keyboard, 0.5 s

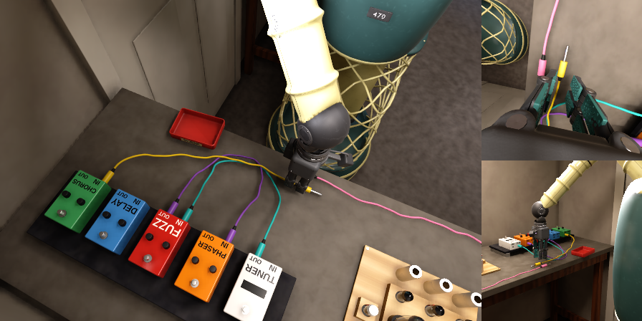R 146 660 290, 0 100 0, -47 0 -88, 27. Camera 1575, 1 89 45, 100 -1 0

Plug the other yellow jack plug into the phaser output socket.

> d1 f1
